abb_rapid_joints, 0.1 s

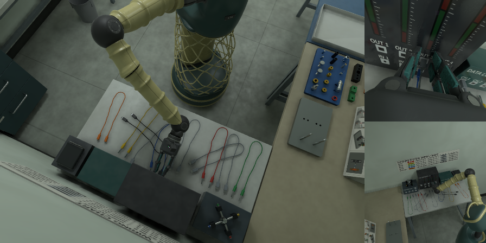R joints 127 53 20 105 22 67 128, 839 -611 116, 69 -65 -32, -69 -72 0, 29. Torso joints 630. Base. Camera 983 -580 1175, -30 13 -95, 34 94 2
MoveAbsJ [127.2,52.6,20.3,104.6,21.6,67.5,127.6], vmax, fine, tool0;
g_MoveTo 29.3;
Set_torso [630.1];
Set_base [0.0,0.0,0.0];

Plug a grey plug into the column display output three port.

MoveAbsJ [127.2,52.6,20.2,104.9,21.6,67.8,127.7], vmax, fine, tool0;
g_MoveTo 29.9;
